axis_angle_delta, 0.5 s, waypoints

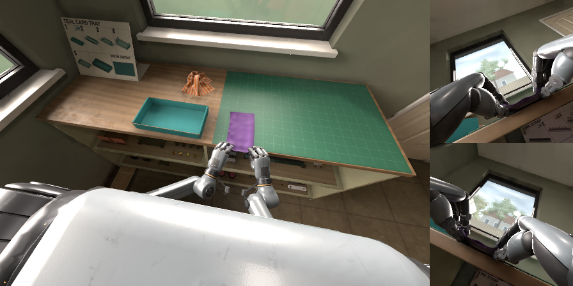R 445 -102 822, 87 35 -35, 38 0 93, 0, tips 17 33 126, 24 48 124, 6 47 125, -13 48 121. L 444 -2 822, 87 -33 -36, -38 0 -92, 0, tips 17 -34 126, 24 -49 125, 6 -49 125, -13 -48 121. Base. Head 10 60. Camera 114 11 1417, 49 9 -87, 17 -98 0

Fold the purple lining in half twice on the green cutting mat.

right position: 0.4 0.0 0.1; rotation: -0.01 -1.00 -0.05 0.5; thumb: 0.2 2.2 -0.7; index: -0.1 -0.8 -0.3; middle: 0.0 -0.3 -0.1; ring: 0.0 0.0 0.0
left position: 0.4 0.0 0.1; rotation: -0.19 -0.93 0.31 0.3; thumb: 0.1 -1.6 -0.5; index: 0.0 0.6 -0.2; middle: 0.0 0.3 -0.1; ring: 0.0 0.0 0.0
base: 0.0 0.0 0.0
head: -0.1 -0.1
